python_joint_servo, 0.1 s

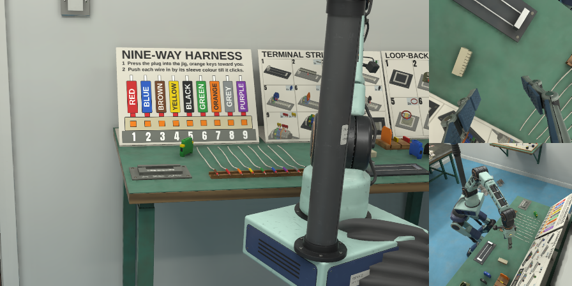R joints 41 35 -8 76 5 70 -75, 429 -412 107, 0 0 -100, -44 90 0, 80. Torso joints 230. Base. Camera -752 818 520, 79 -54 -28, -55 -83 5
arm.servo_j([0.713, 0.616, -0.137, 1.321, 0.084, 1.213, -1.312])
arm.gripper.move(0.080)
torso.move(0.230)
base.move(0.000, 0.000, 0.000)

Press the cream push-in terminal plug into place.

arm.servo_j([0.804, 0.678, -0.072, 1.240, 0.054, 1.223, -1.632])
